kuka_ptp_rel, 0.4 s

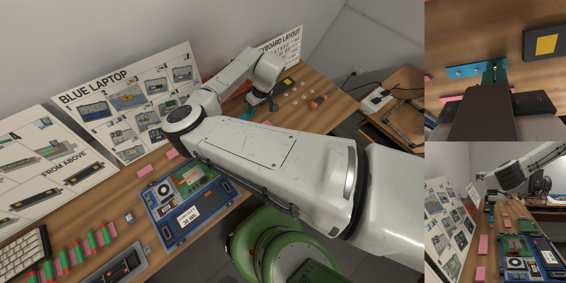R joints -29 62 100 99 -60 -85 -74, 691 -200 22, 0 0 -100, 0 -100 0, 7. Torso joints 493. Base. Head -35 68. Camera 489 162 569, 31 -22 -93, -57 -82 0

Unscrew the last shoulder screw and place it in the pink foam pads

PTP_REL {A1 0.00, A2 0.01, A3 -0.02, A4 -0.02, A5 -0.05, A6 0.00, A7 0.06}
GRIP(22.2)
